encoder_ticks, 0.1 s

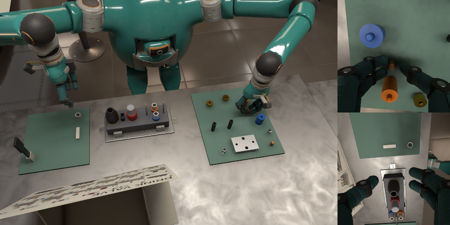R joints 118 87 -56 106 113 -112 -127, 446 -292 205, 0 1 -100, -100 1 0, 48, tips 0 -33 146, 12 32 146, -12 32 147. L joints 111 91 -82 115 -79 82 -37, 464 306 23, 0 0 -100, 7 -100 0, 18, tips 0 18 146, 12 -17 147, -12 -17 147. Torso joints 380. Base. Camera 979 -81 821, -56 9 -82, 16 99 1
3388,3039,1405,3248,3337,778,605,48,0,-33,146,12,32,146,-12,32,147,3309,3082,1119,3354,1146,2982,1622,18,0,18,146,12,-17,147,-12,-17,147,380,0,0,2048

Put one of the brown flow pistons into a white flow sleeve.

3388,3039,1405,3248,3337,778,605,48,0,-33,146,12,31,146,-12,32,147,3309,3082,1119,3354,1146,2982,1622,11,0,13,146,12,-11,147,-12,-11,147,380,0,0,2048
